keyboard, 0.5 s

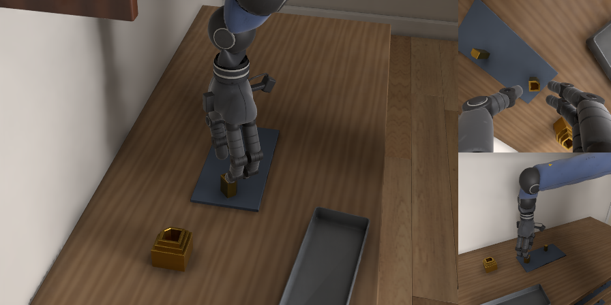R 9 746 953, 0 100 0, 44 0 -90, 46, tips 0 -35 177, 15 34 178, -15 34 178. Camera 833, 1 61 79, 100 -1 0

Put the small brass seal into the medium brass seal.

> f6 e16
